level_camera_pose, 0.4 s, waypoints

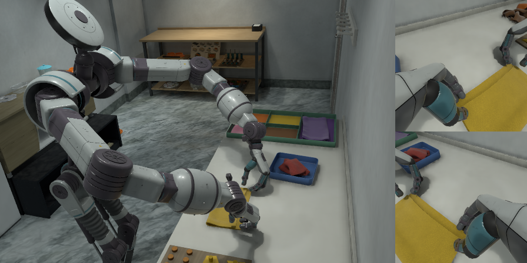R 89 983 1122, -37 82 44, 92 38 6, 22, tips 21 37 153, 30 79 155, 6 79 154. L 163 982 1361, -55 82 -17, -74 -38 56, 21, tips 21 -37 153, 30 -79 154, 6 -79 155. Base. Camera 1024, -3 45 89, 100 7 0
R522746530463582544592538506022t500500500i500500500m500500500 L541746590445582483426462556021t500500500i500500500m500500500 B500500500

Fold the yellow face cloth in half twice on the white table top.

R528743528463582544592538506022 L546743590445582483426462556021t501501500
